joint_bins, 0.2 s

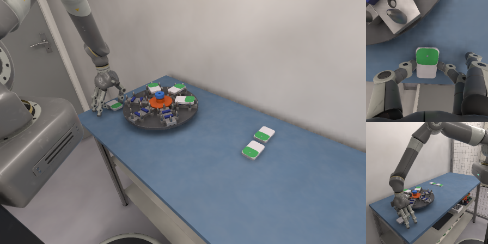R joints -9 63 7 84 -22 39 -133, 651 150 27, 0 0 -100, -83 56 0, 48, tips 0 -37 175, 30 99 175, 0 34 178, -30 95 176. Torso joints 941. Base. Camera -147 -376 556, 78 16 -61, 17 -98 -5

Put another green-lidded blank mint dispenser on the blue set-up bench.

128 129 128 127 128 127 129 56 128 128 128 128 128 128 128 128 128 128 128 128 128 128 128 128
